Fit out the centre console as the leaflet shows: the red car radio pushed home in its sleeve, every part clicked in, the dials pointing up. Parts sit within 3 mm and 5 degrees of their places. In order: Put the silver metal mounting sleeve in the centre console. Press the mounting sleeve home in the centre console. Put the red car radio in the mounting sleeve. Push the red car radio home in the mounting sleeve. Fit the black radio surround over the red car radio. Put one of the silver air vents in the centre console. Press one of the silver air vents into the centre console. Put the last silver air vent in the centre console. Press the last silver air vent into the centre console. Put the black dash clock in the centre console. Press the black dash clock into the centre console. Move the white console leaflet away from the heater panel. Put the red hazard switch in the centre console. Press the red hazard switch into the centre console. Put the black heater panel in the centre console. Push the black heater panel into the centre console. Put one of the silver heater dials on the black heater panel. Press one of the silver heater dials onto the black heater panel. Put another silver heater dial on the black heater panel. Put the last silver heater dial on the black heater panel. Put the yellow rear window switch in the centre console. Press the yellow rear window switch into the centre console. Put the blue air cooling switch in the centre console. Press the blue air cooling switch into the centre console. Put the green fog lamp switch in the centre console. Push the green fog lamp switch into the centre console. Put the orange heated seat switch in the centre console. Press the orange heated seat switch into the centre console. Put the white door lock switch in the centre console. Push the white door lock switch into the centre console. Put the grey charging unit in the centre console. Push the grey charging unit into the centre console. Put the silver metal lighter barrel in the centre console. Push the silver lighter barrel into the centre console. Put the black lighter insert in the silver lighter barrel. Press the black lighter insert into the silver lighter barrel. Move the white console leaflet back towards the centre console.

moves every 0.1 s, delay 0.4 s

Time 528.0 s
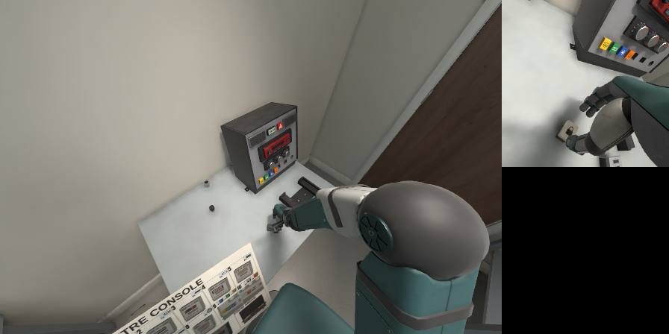C547 R525679329494599487493513599044t515517624i521577626m504577626e540545268 E542548

R456481509499489500500t500509499i500493499m500496499
R445476507499487500500t500503500i500497500m500498500
R444476502499488500500t501510498i500494499m500496499
R445475497499488500500t500501500i500499500m499500500
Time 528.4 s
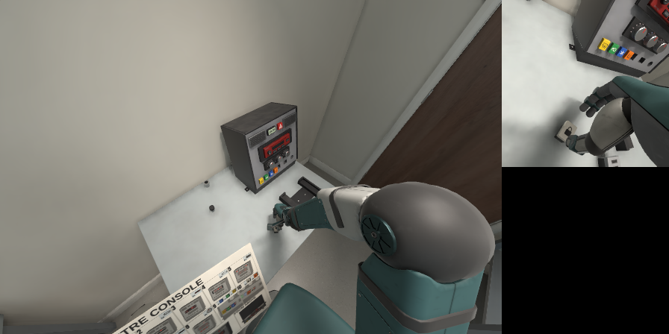C547 R524679329495599486493513599044t515517624i521576626m504577626e540545268 E542548

R444474494499488500500t500497501i500502501
R445473490499488500500i500504501m500501501
R446472487500488500500
R447471484500488500500
